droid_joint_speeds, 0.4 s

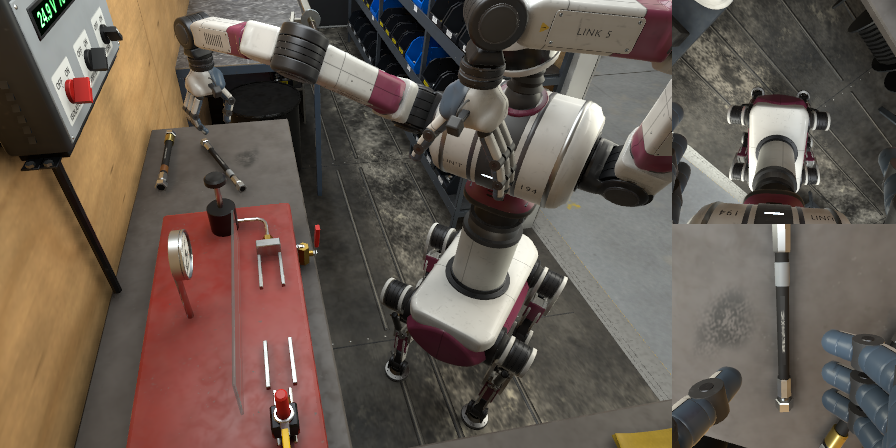R joints 143 20 -88 79 54 -83 -78, 371 -703 149, 0 1 -100, 95 -31 0, 54, tips 0 -38 145, 23 34 147, 0 34 147, -23 34 147. L joints 170 9 66 82 -28 -93 151, 461 0 332, 0 0 -100, 0 -100 0, 126, tips 0 76 145, 23 -74 147, 0 -74 147, -23 -74 147. Torso joints 122. Camera 1071 182 751, -61 -43 -67, -57 82 0

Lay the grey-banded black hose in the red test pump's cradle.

[-0.13, 0.03, 0.17, 0.13, 0.09, 0.22, 0.04, 0.63, 0.000, 0.009, 0.000, 0.000, 0.000, 0.000, 0.000, 0.000, 0.000, 0.000, 0.000, 0.000, 0.00, 0.00, 0.00, -0.01, 0.00, 0.00, 0.00, 0.00, 0.000, 0.000, 0.000, 0.000, 0.000, 0.000, 0.000, 0.000, 0.000, 0.000, 0.000, 0.000, -0.001]
